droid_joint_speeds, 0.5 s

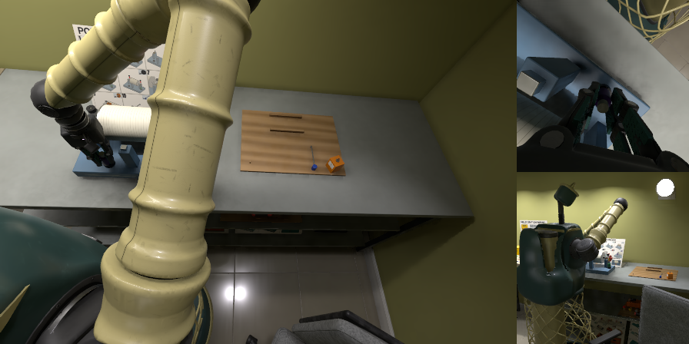R joints 125 1 61 122 -69 -51 67, 444 179 89, 0 0 -100, -61 79 0, 22. Torso joints 631. Base. Camera 156 -325 752, 51 4 -86, 27 -96 11

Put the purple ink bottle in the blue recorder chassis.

[-0.03, -0.02, -0.02, 0.00, -0.04, 0.02, 0.03, 1.00, 0.002, 0.000, 0.000, 0.000]
